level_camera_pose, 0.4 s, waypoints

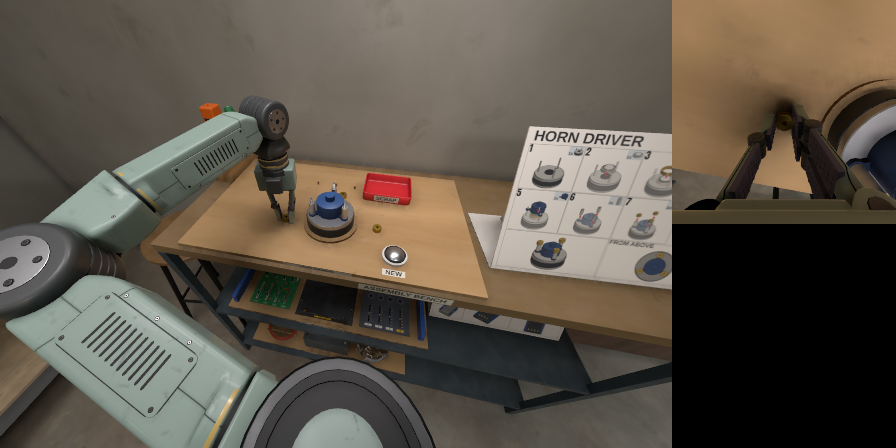R -135 402 444, 0 100 0, 100 0 6, 20. Base. Camera 436, 0 70 71, 100 0 0
R466601361500600500600500506020 B500500500

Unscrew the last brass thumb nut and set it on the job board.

R466601361500600500600500506032 B500501500
